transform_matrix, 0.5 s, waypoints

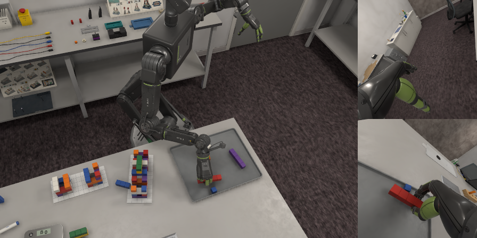R 462 -457 58, 1 0 -100, 58 -81 0, 19, tips 15 31 124, 24 65 125, 7 65 125, -9 40 59, -21 40 54. L 369 344 366, 0 0 -100, -100 0 0, 96, tips 15 12 123, 21 -106 124, 4 -106 125, -13 -107 122, -28 -104 102. Base. Camera 542 -1142 1469, -21 55 -81, 90 42 6
right matrix: 0.813 0.582 0.007 0.462 0.582 -0.813 -0.001 -0.457 0.005 0.005 -1.000 0.058; gripper: 0.019; thumb: 0.015 0.031 0.124; index: 0.024 0.065 0.125; middle: 0.007 0.065 0.125; ring: -0.009 0.040 0.059; little: -0.021 0.040 0.054
left matrix: 0.000 -1.000 -0.002 0.369 -1.000 0.000 -0.002 0.344 0.002 0.002 -1.000 0.366; gripper: 0.096; thumb: 0.015 0.012 0.123; index: 0.021 -0.106 0.124; middle: 0.004 -0.106 0.125; ring: -0.013 -0.107 0.122; little: -0.028 -0.104 0.102
base: 0.000 0.000 0.000

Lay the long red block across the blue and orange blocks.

right matrix: 0.813 0.583 -0.004 0.367 0.583 -0.813 0.001 -0.502 -0.002 -0.003 -1.000 0.134; gripper: 0.004; thumb: 0.018 0.059 0.112; index: 0.022 0.050 0.120; middle: 0.006 0.050 0.119; ring: -0.009 0.040 0.057; little: -0.021 0.041 0.051
left matrix: 0.000 -1.000 -0.001 0.369 -1.000 0.000 -0.001 0.344 0.001 0.001 -1.000 0.366
